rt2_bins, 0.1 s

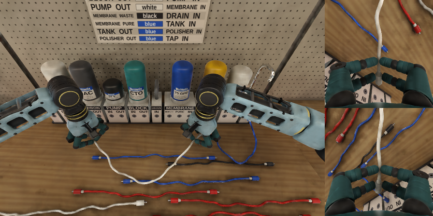R 436 -125 109, 0 -1 -100, 70 72 0, 1, tips 19 -7 109, 19 10 109, -19 13 108, -19 -14 108. L 437 250 105, 1 1 -100, -72 70 1, 1, tips 19 8 109, 19 -9 109, -19 -13 109, -19 13 109. Base. Head 0 45. Camera 135 0 569, 71 0 -71, 0 -100 0

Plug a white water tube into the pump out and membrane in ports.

0 132 129 128 128 128 139 255 128 128 128 128 128 128 128 128 128 128 128 128 132 123 128 128 128 117 255 128 128 128 128 128 128 128 128 128 128 128 128 128 128 128 128 128
